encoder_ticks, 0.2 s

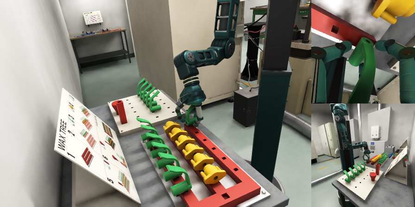R joints -67 3 97 30 -86 112, 174 328 913, 10 -6 -99, 72 -68 11, 50, tips 0 -32 153, 29 17 154, -30 17 154. Torso joints 843. Base. Camera -58 1035 1369, 43 -78 -44, -90 -43 -13
1280,2083,3151,2394,1070,3323,50,0,-32,153,29,17,154,-30,17,154,843,0,0,2048

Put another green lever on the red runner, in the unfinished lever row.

1283,2085,3160,2395,1059,3326,49,0,-32,152,29,17,153,-29,17,153,843,0,0,2048
